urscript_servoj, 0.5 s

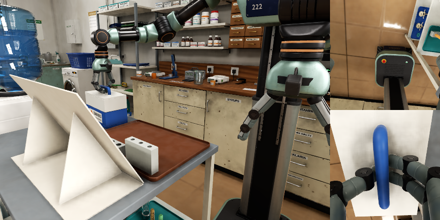R joints 11 56 63 55 -85 -12, 419 -647 1012, 0 0 -100, 98 -19 0, 1, tips 0 -9 141, 12 9 143, -12 9 143. L joints 42 -12 57 -9 -99 97, 621 129 1036, 0 0 -100, 0 -100 0, 126, tips 0 75 145, 12 -74 147, -12 -74 147. Torso joints 914. Base. Camera 1034 163 1201, -77 -57 -28, -60 80 0
servoj([0.1933, 0.9756, 1.0950, 0.9562, -1.4843, -0.2021]) # right
rq_move(254) # right
set_thumb([0.000, -0.009, 0.141]) # right
set_index([0.012, 0.009, 0.143]) # right
set_middle([-0.012, 0.009, 0.143]) # right
servoj([0.7373, -0.2056, 0.9867, -0.1546, -1.7329, 1.6858]) # left
rq_move(0) # left
set_thumb([0.000, 0.075, 0.145]) # left
set_index([0.012, -0.074, 0.147]) # left
set_middle([-0.012, -0.074, 0.147]) # left
set_torso([0.914])
set_base([0.000, 0.000, 0.0000])

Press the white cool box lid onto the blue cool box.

servoj([0.1800, 1.0119, 1.1325, 0.9927, -1.5046, -0.1802]) # right
rq_move(209) # right
set_thumb([0.000, -0.020, 0.146]) # right
set_index([0.012, 0.019, 0.147]) # right
set_middle([-0.012, 0.018, 0.146]) # right
servoj([0.7349, -0.2062, 0.9892, -0.1555, -1.7330, 1.6855]) # left
set_torso([0.915])
set_base([0.000, 0.000, -0.0002])
